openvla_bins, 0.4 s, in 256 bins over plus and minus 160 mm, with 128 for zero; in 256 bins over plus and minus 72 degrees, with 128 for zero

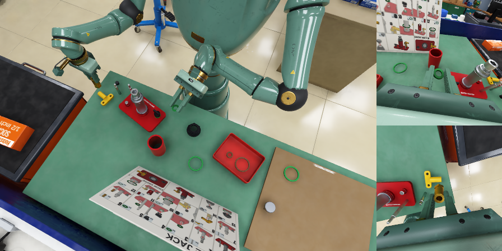R -386 -193 863, -1 36 93, -88 -44 17, 23. L -45 -69 768, -57 80 18, -76 -60 24, 24. Base. Camera 853, 1 -37 -93

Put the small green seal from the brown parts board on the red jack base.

128 128 128 128 128 128 0 77 93 142 129 129 130 42 128 128 128
